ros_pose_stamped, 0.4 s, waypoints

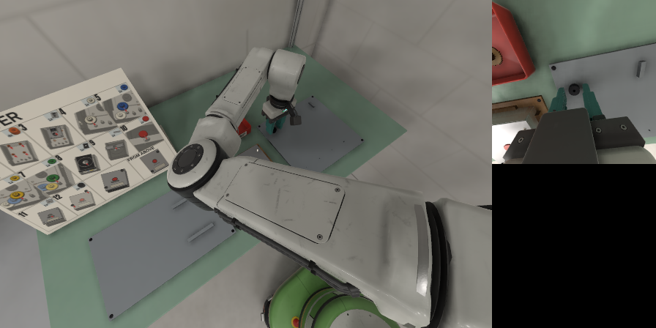R 763 -148 27, 0 0 -100, -2 -100 0, 33. Base. Head -34 64. Camera 493 160 541, 36 -25 -90, -57 -82 0
pose: {position: {x: 0.7627, y: -0.1485, z: 0.0272}, orientation: {x: -1.000, y: 0.008, z: 0.000, w: 0.000}}
gripper: {position: 0.0334}
base: {forward: 0.0000, left: 0.0000, turn_left: 0.000}
head: {pan: -0.602, tilt: 1.119}

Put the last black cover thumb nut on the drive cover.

pose: {position: {x: 0.7636, y: -0.1494, z: 0.0158}, orientation: {x: -1.000, y: 0.008, z: 0.000, w: 0.000}}
